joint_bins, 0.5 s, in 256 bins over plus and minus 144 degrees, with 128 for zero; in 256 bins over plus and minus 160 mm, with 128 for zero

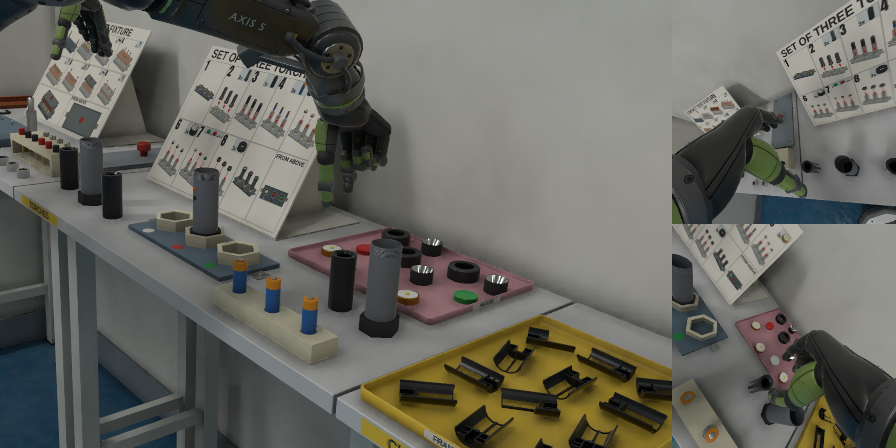R joints 52 120 -72 92 136 -44 -47, 285 -627 162, 3 1 -100, 100 7 3, 33, tips 15 14 124, 15 80 126, 6 43 74, -10 40 66, -21 39 59. L joints 93 15 -71 105 60 -106 81, 465 -13 259, 0 0 -100, -100 0 0, 96, tips 15 12 123, 21 -106 124, 4 -106 125, -13 -107 122, -28 -104 102. Torso joints 381. Base. Camera -569 -1053 422, 85 43 -31, 47 -88 7

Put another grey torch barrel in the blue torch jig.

123 127 126 119 129 133 135 87 128 128 128 128 128 128 128 128 128 128 128 128 128 128 128 128 128 128 128 128 128 128 255 128 128 128 128 128 128 128 128 128 128 128 128 128 128 128 127 128 128 128
